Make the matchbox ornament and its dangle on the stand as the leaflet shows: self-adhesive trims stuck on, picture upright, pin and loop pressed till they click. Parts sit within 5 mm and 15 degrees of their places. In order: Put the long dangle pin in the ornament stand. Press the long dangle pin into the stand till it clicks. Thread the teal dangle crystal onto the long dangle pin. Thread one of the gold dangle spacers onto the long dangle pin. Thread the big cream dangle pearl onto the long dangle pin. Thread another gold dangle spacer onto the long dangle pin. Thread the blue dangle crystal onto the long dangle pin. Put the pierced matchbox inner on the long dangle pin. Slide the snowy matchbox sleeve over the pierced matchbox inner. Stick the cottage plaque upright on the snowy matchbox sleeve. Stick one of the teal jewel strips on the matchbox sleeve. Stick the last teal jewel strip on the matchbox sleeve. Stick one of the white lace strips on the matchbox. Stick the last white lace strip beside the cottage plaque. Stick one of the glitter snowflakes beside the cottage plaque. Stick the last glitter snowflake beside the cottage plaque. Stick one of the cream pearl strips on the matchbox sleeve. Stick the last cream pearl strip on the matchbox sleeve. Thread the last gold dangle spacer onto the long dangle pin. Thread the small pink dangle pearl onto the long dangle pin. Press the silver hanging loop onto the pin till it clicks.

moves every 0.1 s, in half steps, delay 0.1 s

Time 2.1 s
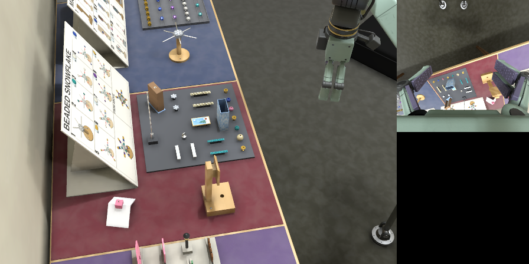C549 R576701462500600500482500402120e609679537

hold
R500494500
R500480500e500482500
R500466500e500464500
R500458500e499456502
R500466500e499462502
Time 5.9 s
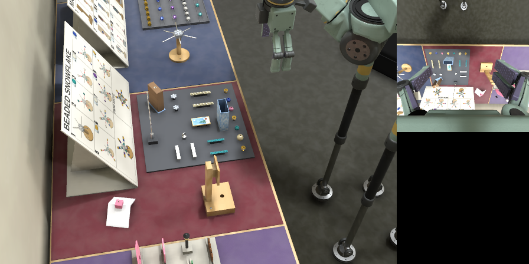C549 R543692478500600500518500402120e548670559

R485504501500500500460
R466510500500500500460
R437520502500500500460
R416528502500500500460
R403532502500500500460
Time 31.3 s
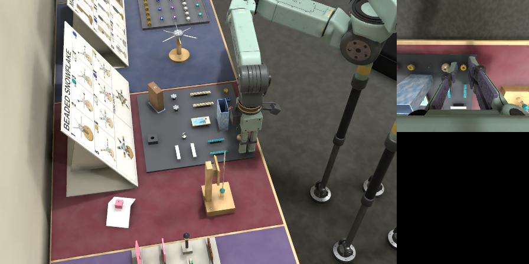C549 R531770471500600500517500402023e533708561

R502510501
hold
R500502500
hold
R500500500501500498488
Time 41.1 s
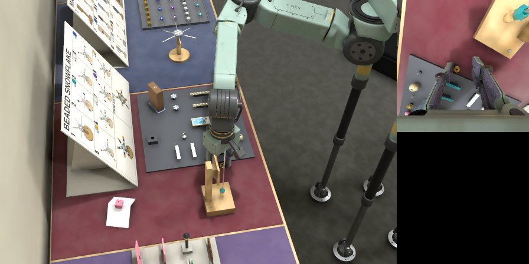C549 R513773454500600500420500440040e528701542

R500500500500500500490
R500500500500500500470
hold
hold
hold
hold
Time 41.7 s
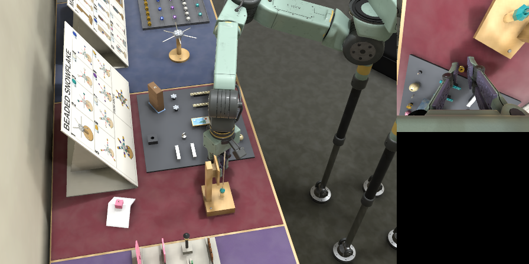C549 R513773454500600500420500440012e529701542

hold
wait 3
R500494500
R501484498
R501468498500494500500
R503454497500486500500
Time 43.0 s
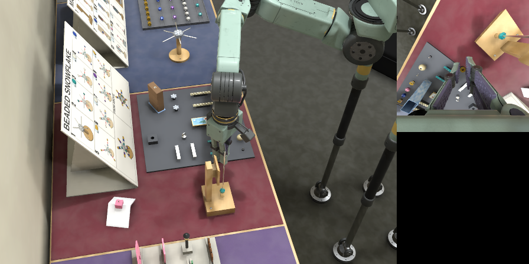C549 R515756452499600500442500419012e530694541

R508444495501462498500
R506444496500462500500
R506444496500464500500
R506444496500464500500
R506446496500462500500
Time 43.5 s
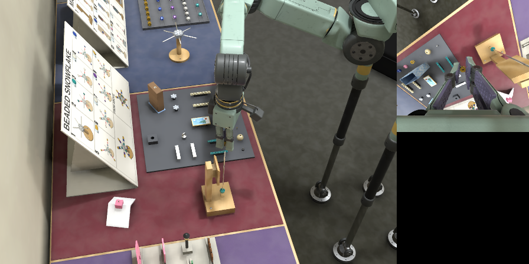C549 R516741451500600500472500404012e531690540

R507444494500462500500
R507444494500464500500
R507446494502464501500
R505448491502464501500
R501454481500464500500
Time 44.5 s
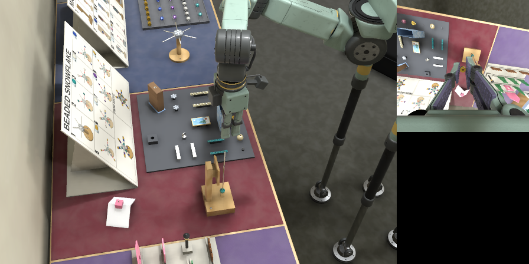C549 R516719439501600500535500406012e532685526

R483498442499476502500
R490500460499484502500
R494500483
R498500495500498500500
R498500499
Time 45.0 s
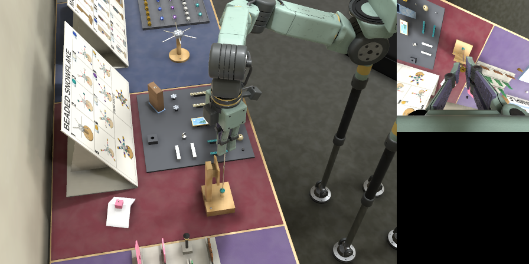C549 R513718428500600500550500413012e533685511

hold
hold
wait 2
R504504501
R507506503
R511512506
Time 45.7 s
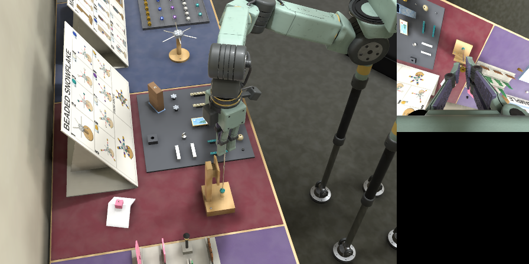C549 R513718428500600500550500413012e533686511

R514516508
R511520504
R504520501
R500524500499500504500
R500526500495500509500
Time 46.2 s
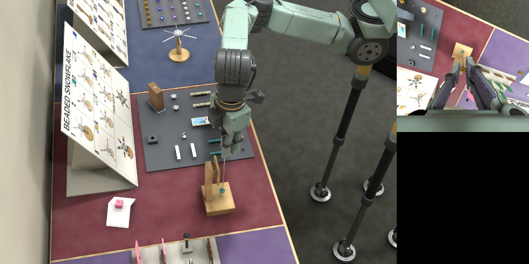C549 R515723429500600500550500413012e531688514

R502524501489500517500
R503520503486500527500
R503516503482500532500
R503516503482500532500
R503518503482500532500
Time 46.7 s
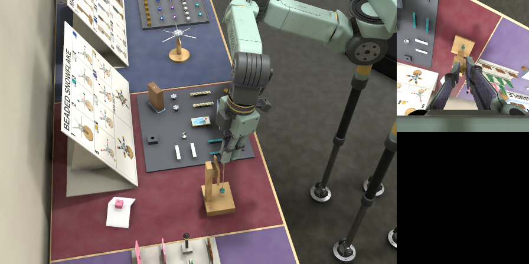C549 R516729429479597489550500413012e531688526

R504522501482500530500e497512542
R502532501484500526497e491534531
R502544501488500521500e489540524
R502562501494500511500
R500576500496500505500
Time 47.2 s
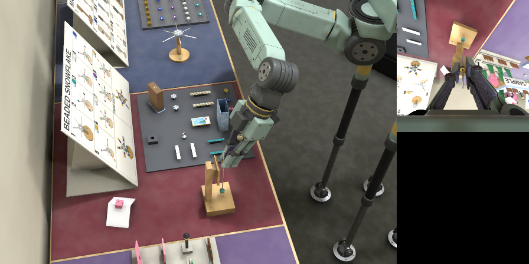C549 R516737430457587476549500413012e529695534

R500584500
R500586500
R502574501
R499556502
R500534500
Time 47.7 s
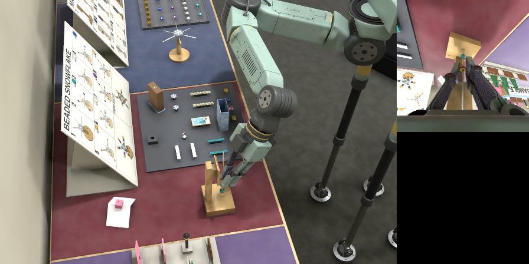C549 R516757430456587475549500413012e527703534

R500518500500498500508
R500506500
hold
hold
hold
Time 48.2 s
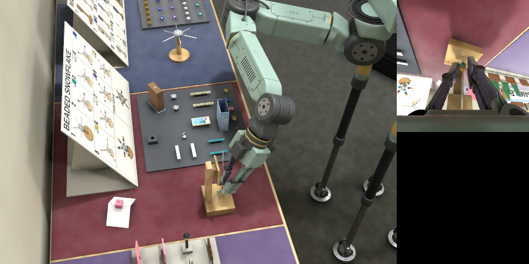C549 R516761430457587475550500413020e527704534

hold
R512498507
R526496516501502498500
R538494536502504494500e503500520
R541496556504508489510
R532504574507512481500
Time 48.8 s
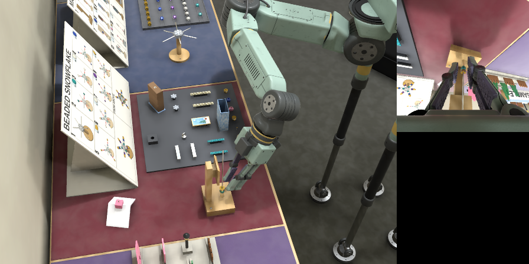C549 R522760435458588476548499413020e527704539

R522510589509518476500
R513512595511520472500
R512512599512522468500
R513512597512520468500
R513514597512520468500e524520567
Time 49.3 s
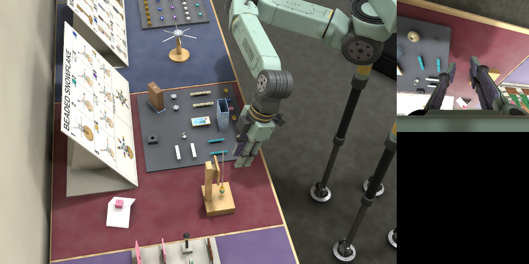C549 R527762459477597489533497406030e532706557

R512512592511520470500e525522563
R511510583510520474500
R507508565510514480500
R503506542508508486500
R501502520
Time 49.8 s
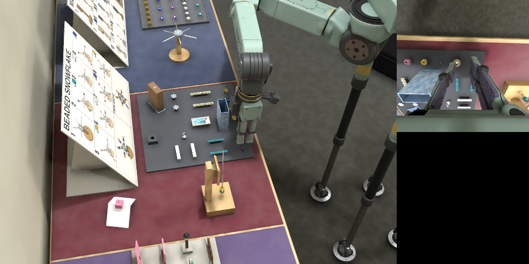C549 R530765479498600499519500402030e538709570

R502500507501502496500
R502500501
hold
hold
hold
hold
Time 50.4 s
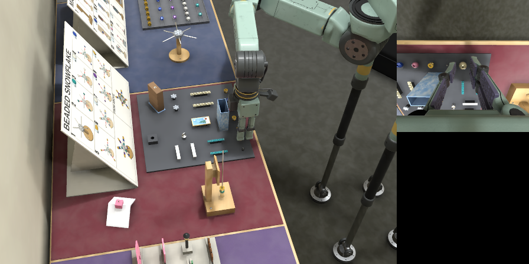C549 R530765480500600500517500402030e538710570

R498510499
R498518499
R500524500
R499522502
R499516502
R500510500
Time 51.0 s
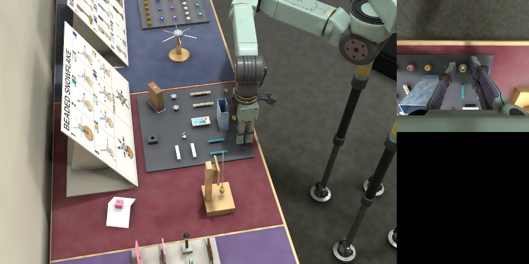C549 R530770481500600500517500401030e538712570

hold
hold
R500500500500500500486
hold
hold
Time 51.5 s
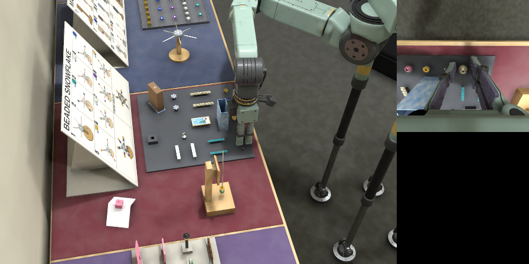C549 R530771480500600500517500402026e537712570

hold
hold
hold
R500490500
R500480500
R499464497
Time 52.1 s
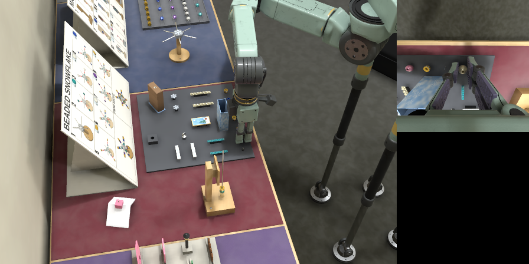C549 R530769480500600500517500402018e538711570

R495450490500498500500
R489434468500494500500
R482424446500488500500
R478418434500486500500
R474414428500484500500
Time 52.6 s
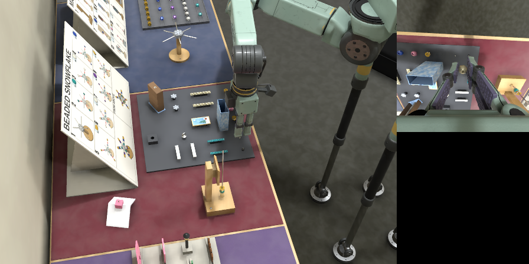C549 R526751471500600500524500403018e534702560

R476416429500484500500
R476416429500484500500
R476416429499486502500
R474418428499486502500
R473424424499484502500
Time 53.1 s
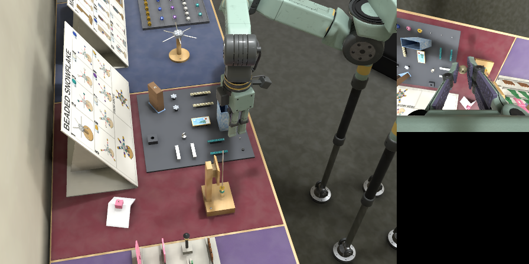C549 R520729452500600500537500407018e530692538

R474434417499484502500
R475452414499486502500
R476464412499486502500
R481482431499490502500
R487492455499494502500
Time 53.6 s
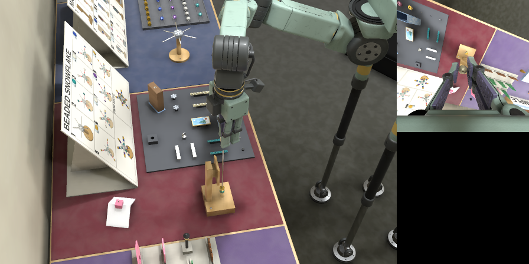C549 R514717431501600500549500413018e532686514

R493498478
hold
hold
hold
hold
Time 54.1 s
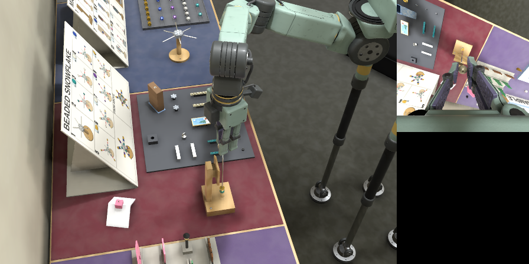C549 R513717428500600500550500413018e533686511

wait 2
R501504503
R502508505
R503514508
R505518508
R504522506
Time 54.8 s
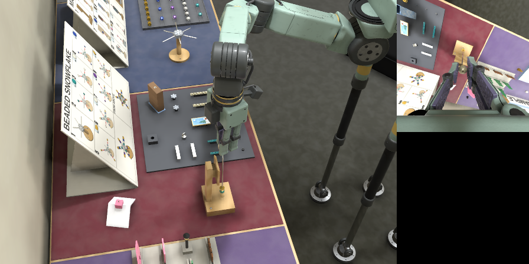C549 R514719429500600500550500413018e532687513

R501524503
R500528500499500502500
R500528500498500506500
R502524501492500514500
R504518500486500525500
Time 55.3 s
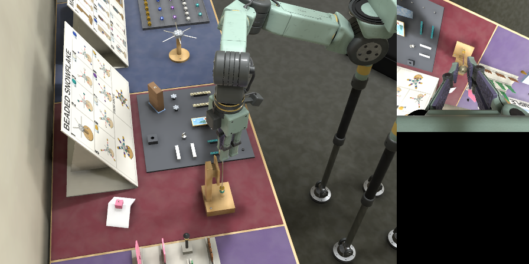C549 R514726430497600499550500413018e530690517

R506514500482500530500
R506514500482500532500
R504514501482500532500
R504516501482500530500
R504524501483500528500
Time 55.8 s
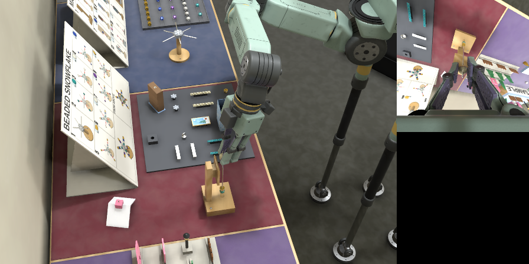C549 R515729430470594484549501413018e530689530

R504536500485498522500
R503556499490498515500
R500570500
R500582500499500502500
R502584501
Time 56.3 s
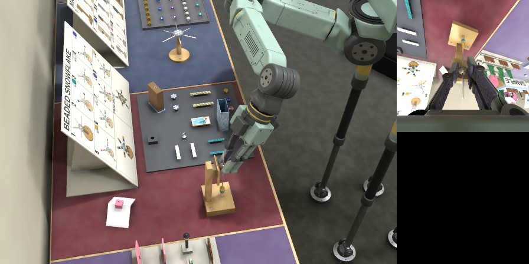C549 R516743430457587475550500413018e529694534

R502572501
R500554500
R500534500
R500518500500500500508
R500506500
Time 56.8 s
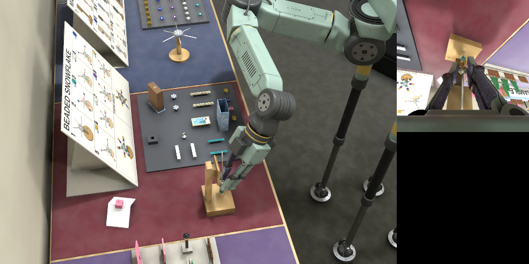C549 R516758430456587475550500413018e527700534

hold
hold
hold
hold
R514498509e500506506
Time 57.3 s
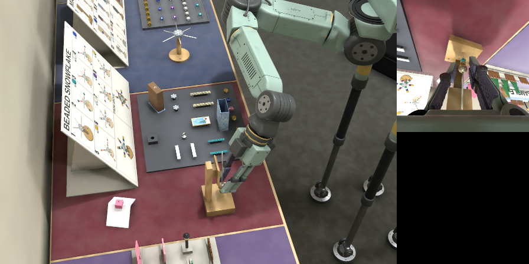C549 R516758430456587475550500413026e527700534

R527496519
R543494538501502496500
R547494556503506493497
R536502580505510487500
R518510599507514481500
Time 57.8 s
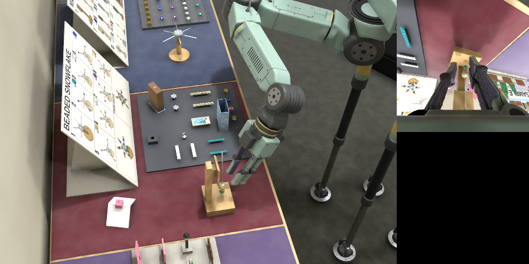C549 R525757439459588477548500412025e529699543

R505516611509516476500
R502516612510516474500
R500516613510518474500e532526591
R499518615510518474500e538526591
R500518618511518472500
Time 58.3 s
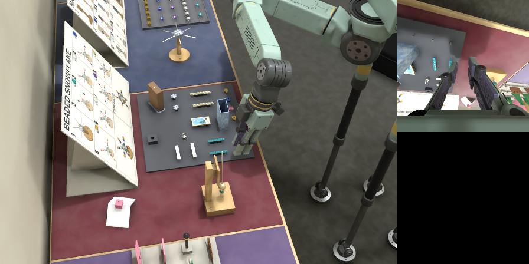C549 R526761468476596489534498406023e537704567

R500518613510518474500
R501516610510518474500
R500514603509516476500
R501510577507512481500
R501508549506508489500
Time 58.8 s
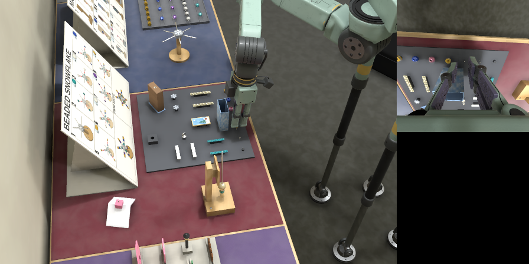C549 R526765496496600498520499402023e550708586

R499504525504504495500
hold
R499500502
hold
hold
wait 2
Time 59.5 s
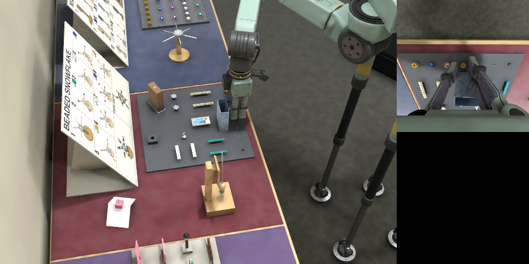C549 R526766500500600500517500401023e551708587

R500510500
R500520500
R501524498
R501522498
R500516500
R499510502
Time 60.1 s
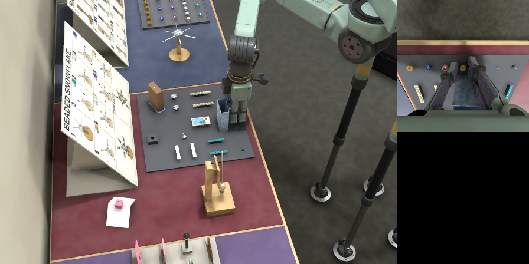C549 R526770500500600500517500401023e551710587

hold
hold
R500500500500500500486
hold
hold
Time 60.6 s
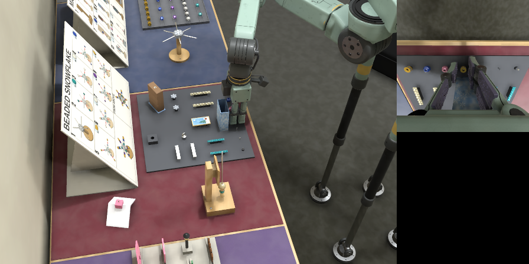C549 R526771500500600500517500401020e551710587

hold
hold
hold
R500492500
R500484500
R501470498
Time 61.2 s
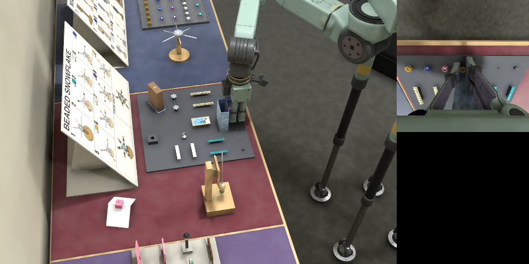C549 R526770500500600500517500401012e551710587

R503456493
R505444470
R507438447
R508436433
R508434424501498498500
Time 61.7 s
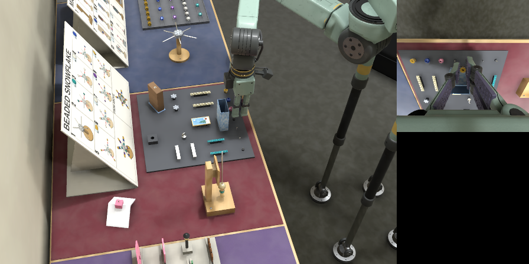C549 R528755491500600500517500401012e545701579

R503434420500494500500
R494436419500492500500
R486440418498488499500
R478440417498486499500
R474442417500484500500
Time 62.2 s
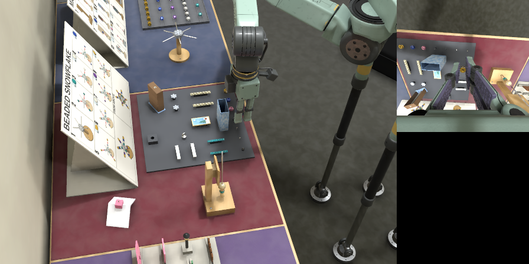C549 R526739469500600500525500403012e536692558

R472444417500482500500
R470444416499482502500
R470446416499482502500
R469448413499484502500
R469458413499484502500
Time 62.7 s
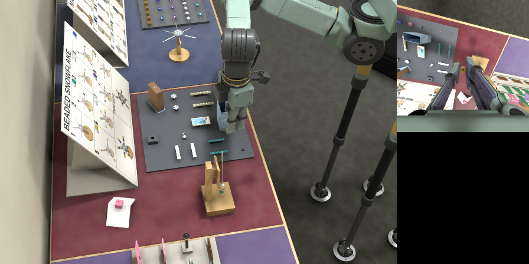C549 R518724447501600501540500408012e532686533

R469468413499484502500
R472476417499486502500
R478486438499492502500
R485494460499496502500
R492498482
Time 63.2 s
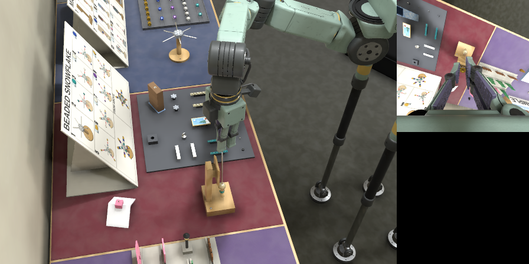C549 R512718429501600501549500413012e533684512

hold
hold
hold
hold
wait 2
R502506501
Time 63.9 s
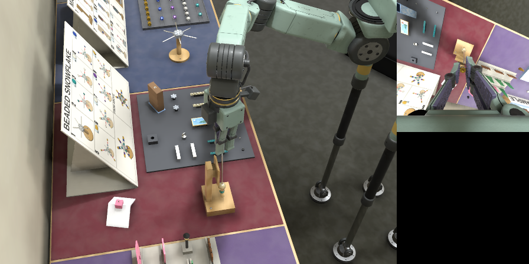C549 R512718429500600500549500413012e533684512

R506510502
R507516503500498500500
R508518501
R506522500
R502524501
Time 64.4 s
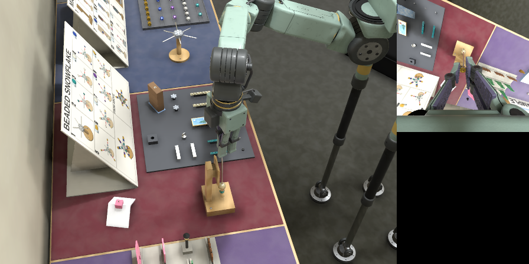C549 R513722429500600500550500413012e532686514

R502524501495500507500
R504524501491500514500
R506522502487500523500
R504520501483502528500
R506518502482500532500
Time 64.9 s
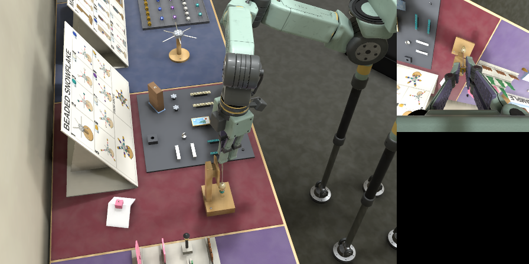C549 R514728429485599492550500413012e531687522

R506518502482500532500e498508551
R506520502482500532500e493526542
R504526501482500530500e492528538
R504536501487500523500e494524528
R504552501492500516500e495522519
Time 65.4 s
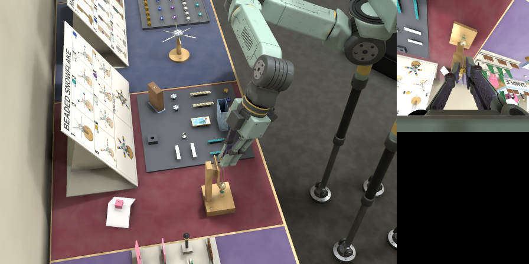C549 R516735430460589477550500413012e530691533

R502572501
R500582500
R500572500
R500556500498498499500
R502534501
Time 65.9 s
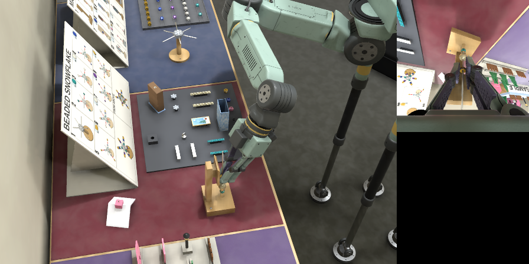C549 R516752430457587475550500413012e528699534

R500518500500500500508
hold
R500502500
hold
hold
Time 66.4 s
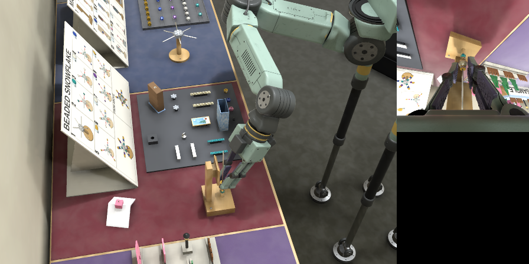C549 R516755430457587475550500413020e527700534

hold
R512498507
R528494517
R540492535502502494500
R545490551508502486504
R539492566513504477500
